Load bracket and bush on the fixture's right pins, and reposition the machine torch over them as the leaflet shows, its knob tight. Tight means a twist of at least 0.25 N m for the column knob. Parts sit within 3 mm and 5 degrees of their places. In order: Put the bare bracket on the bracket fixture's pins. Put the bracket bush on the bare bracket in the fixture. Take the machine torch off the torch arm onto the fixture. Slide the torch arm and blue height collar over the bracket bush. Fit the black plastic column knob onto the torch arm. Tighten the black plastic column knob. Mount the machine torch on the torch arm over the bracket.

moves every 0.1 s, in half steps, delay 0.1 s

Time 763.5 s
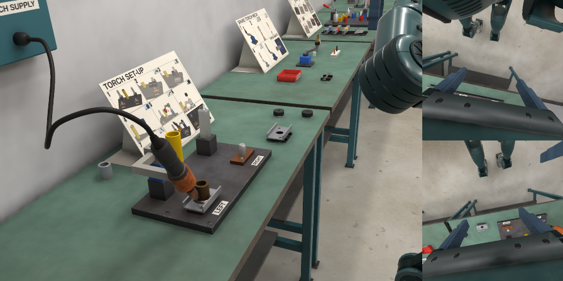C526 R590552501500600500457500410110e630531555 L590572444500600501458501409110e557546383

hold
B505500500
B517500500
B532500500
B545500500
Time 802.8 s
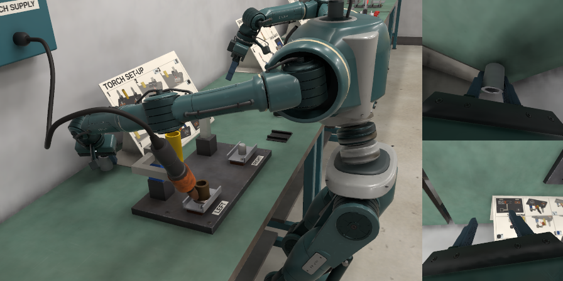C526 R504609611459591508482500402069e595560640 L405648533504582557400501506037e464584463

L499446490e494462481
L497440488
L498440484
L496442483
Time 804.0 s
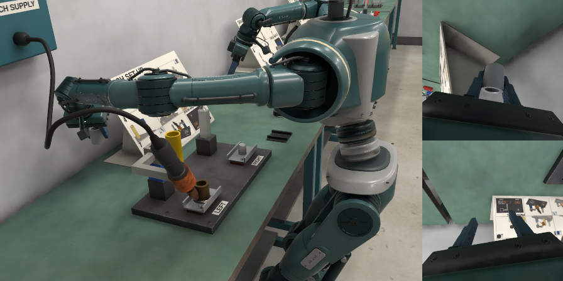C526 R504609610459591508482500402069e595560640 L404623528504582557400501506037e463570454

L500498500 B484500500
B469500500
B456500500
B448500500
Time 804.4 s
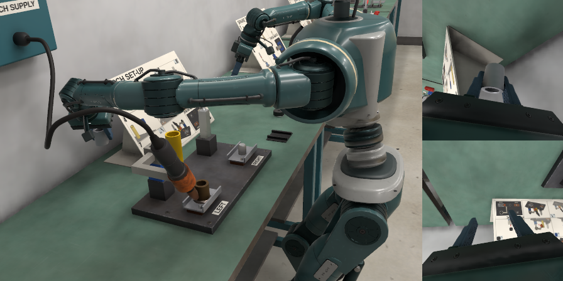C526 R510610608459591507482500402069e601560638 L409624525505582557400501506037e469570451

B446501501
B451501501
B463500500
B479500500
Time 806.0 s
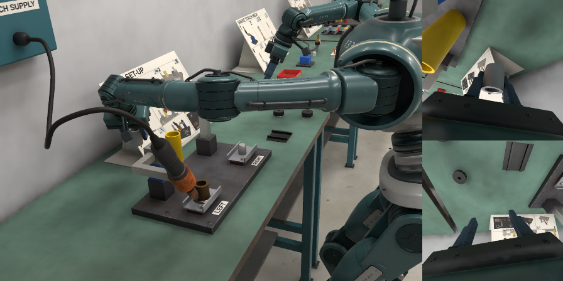C526 R535609596459591508482500402069e626560626 L435618512504582557400501506037e495568438

L514422502500498500500e505456489
L524432501500492500500
L536448500500484500500
L550468500500478500500
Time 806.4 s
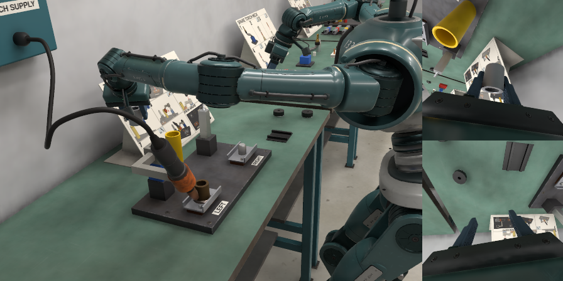C526 R535609596459591507482500402069e626560626 L438603513502582557400501503037e496560434

L564486504500472500500
L570494506500470500500
L574496507500468498500e525464457
L576498505502466498500e526460465
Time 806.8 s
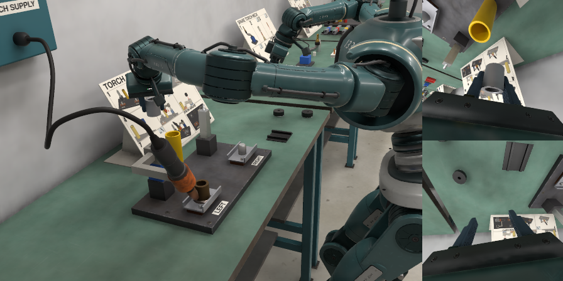C526 R535609596459591507482500402069e626560626 L453598513488582556402500480037e502551419

L576500503500468498500e523462475
L574504505500468498500e520460488
L571508509500466498500
L569516512500466500500
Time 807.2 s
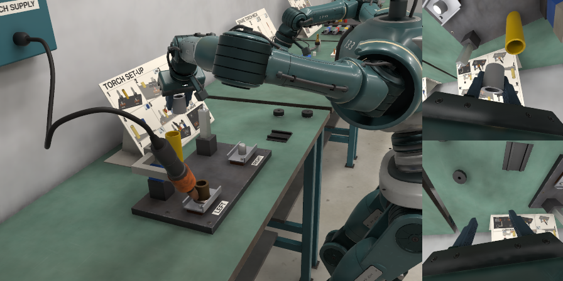C526 R535609596459591508482500402069e626560626 L468599514477582553409500459037e506544415

L567524516500466500500
L564532520500466498500
L562538524500466498500
L564540524500466498500
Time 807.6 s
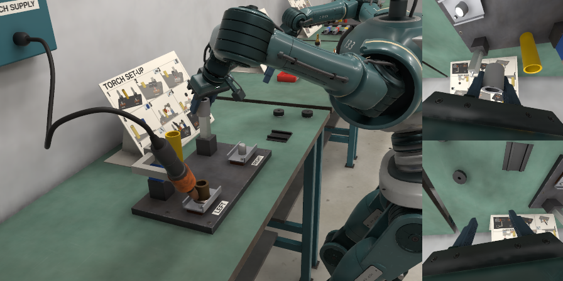C526 R536609596459591508482500402069e626560626 L482604517464582545422500438037e507537422

L564538522500466500500
L560538519500466500500
L556538517502468498500e495498588
L548538516502474498500
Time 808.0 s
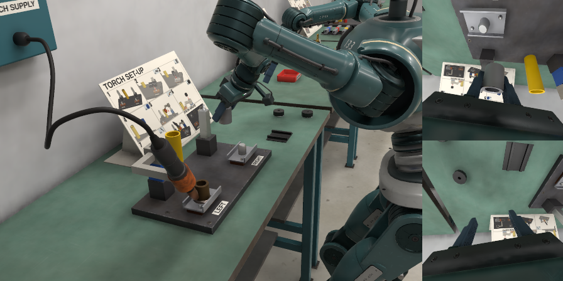C526 R536609596459591508482500402069e626560626 L497614523453582533443500418037e504535444

L539540515500480500500
L525542509500486500500
L511542505
L504538500500498498500
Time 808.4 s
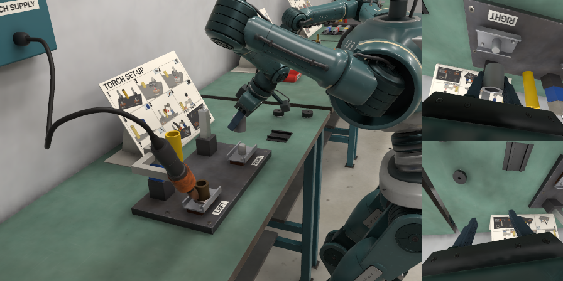C526 R536609596459591508482500402069e626560626 L504622525449582527454501411037e503538455

L502532498
L502524498
L500514500e501504510
L500506500
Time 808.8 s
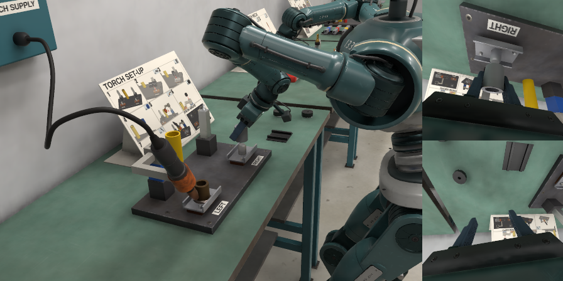C526 R535609596459591508482500402069e626560626 L505629525449582527455501411037e501543458

hold
hold
hold
hold
L500500500500500502500
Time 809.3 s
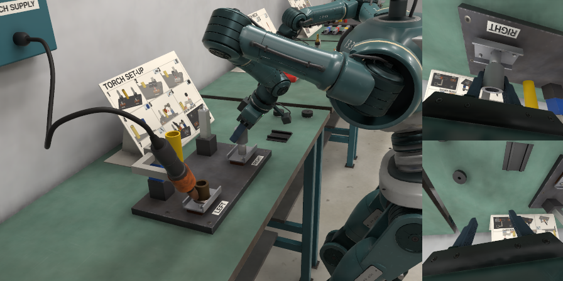C526 R535609596459591508482500402069e626560626 L505630525449582527455501411037e501543459

L500502500
L502506500
L502508500
L502510500
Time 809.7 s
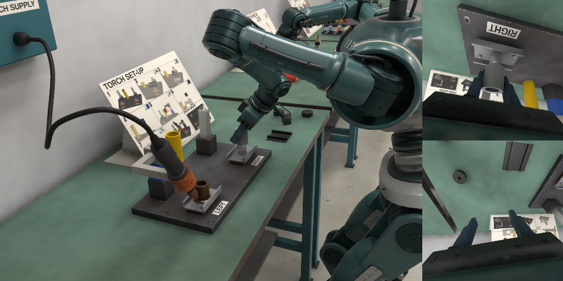C526 R536609596459591508482500402069e626560626 L505631525449582527454501411037e501544460

L502512500
L500512500
L500512500
L500510500
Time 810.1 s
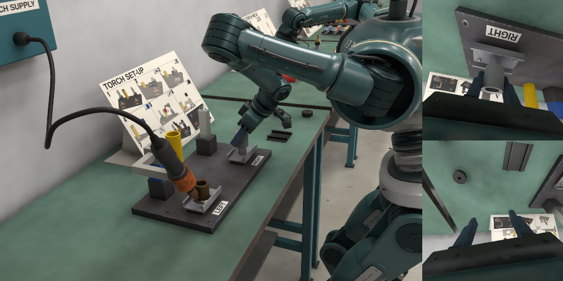C526 R536609596459591508482500402069e626560626 L505634525449582527455501411037e501546461

L500506500
L500502500
hold
hold
L500500500
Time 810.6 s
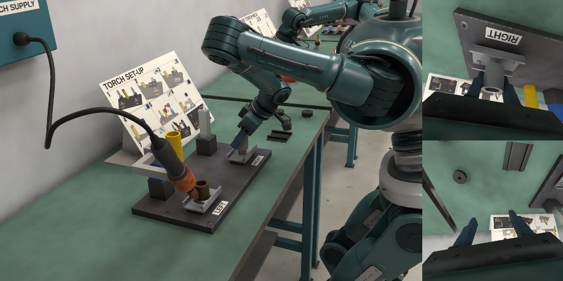C526 R536609596459591508482500402069e626560626 L505635525449582527455501411037e500547461

L500502500
L500506498
L500510498
L500512500
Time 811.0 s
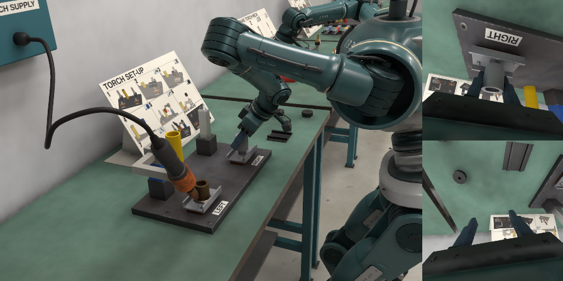C526 R536609596459591508482500402069e626560626 L505636525449582527454501411037e500547461

L500512500
L500512500
L500510500
L500506500
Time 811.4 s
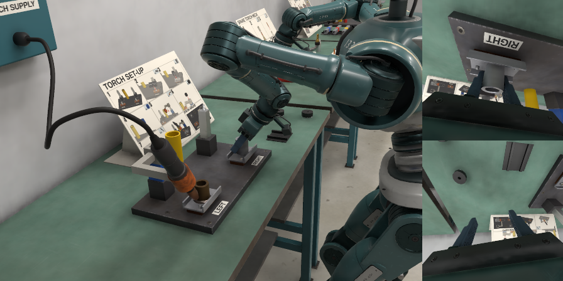C526 R535609596459591508482500402069e626560626 L505639525449582527454501411037e500550462

hold
L500500500
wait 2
L500500500500500500514
L500500500500500500511
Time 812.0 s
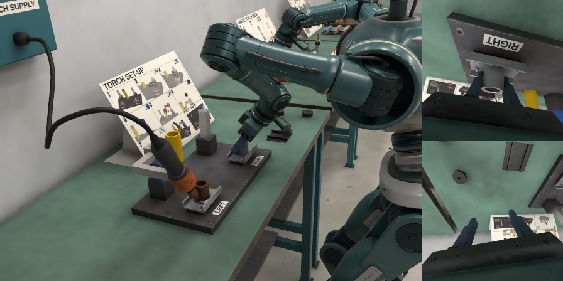C526 R536609596459591508482500402069e626560626 L505640526449582527455501411039e500551462

hold
hold
hold
hold
L500490500
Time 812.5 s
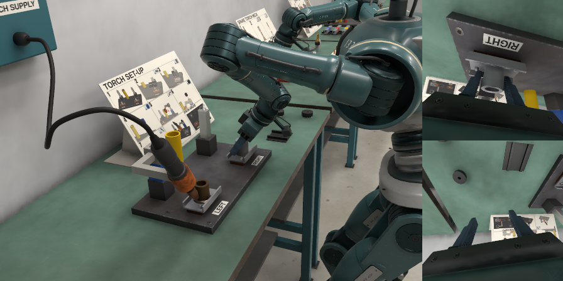C526 R536609596459591508482500402069e626560626 L505640525449582527455500411048e500551462

L500478498e507478495
L500458498
L500442498
L497432492500496498500
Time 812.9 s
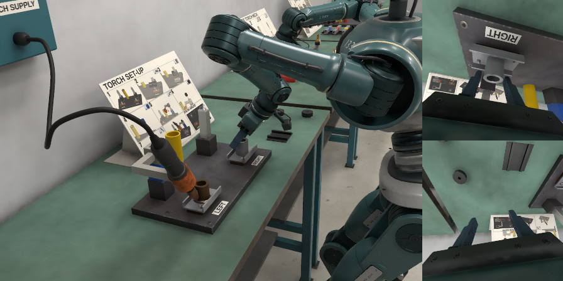C526 R536609596459591507482500402069e626560626 L505633525449582527454501411048e501546461

L494428483500494498503e515450458
L490430469502490496500e517452442
L485438454503484492500
L479446439503480490500
